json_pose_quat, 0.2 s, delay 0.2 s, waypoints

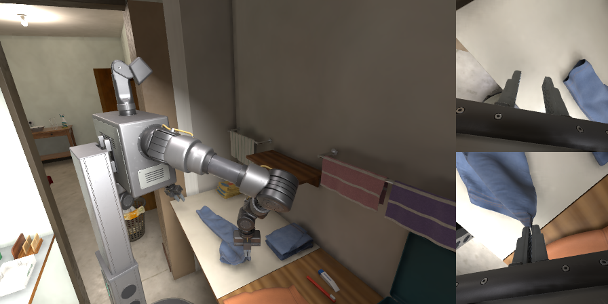R 319 -373 123, 10 10 -99, 70 -71 -1, 3. L 386 312 82, 43 -4 -90, 41 -88 24, 35. Base. Camera -247 -925 874, 62 71 -33, 74 -67 -5
{"right": {"position": [0.319, -0.373, 0.123], "rotation": [0.030, -0.922, -0.380, -0.064], "gripper": 0.003}, "left": {"position": [0.386, 0.312, 0.082], "rotation": [0.074, 0.947, 0.235, 0.208], "gripper": 0.035}, "base": [0.000, 0.000, 0.000]}

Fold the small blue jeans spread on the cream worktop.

{"right": {"position": [0.356, -0.376, 0.125], "rotation": [0.026, -0.923, -0.378, -0.064], "gripper": 0.005}, "left": {"position": [0.386, 0.312, 0.081], "rotation": [0.075, 0.947, 0.234, 0.209]}}
